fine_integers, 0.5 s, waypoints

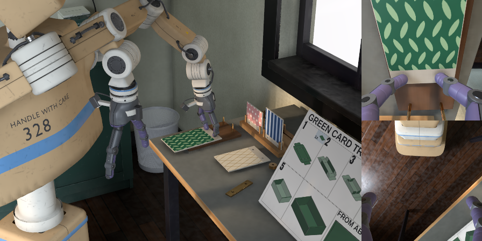R 283 22 313, 0 0 -100, 0 100 0, 126, tips 0 -74 146, 0 74 147. L 170 684 31, 11 15 -98, -83 56 0, 39, tips 0 27 147, 0 -28 147. Base. Camera 952 -944 1015, -43 78 -46, 88 47 -2
28280,2205,31326,6,-31392,36,12610,0,-7438,14612,0,7362,14674,17002,68412,3114,-13962,26254,1280,3865,0,2718,14651,0,-2807,14690,0,0,0

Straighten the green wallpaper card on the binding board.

28325,2240,31295,1,-31404,21,12610,0,-7436,14613,0,7360,14675,15118,65922,2836,-13972,26341,1235,3987,0,2816,14653,0,-2764,14711,-15,-5,-2
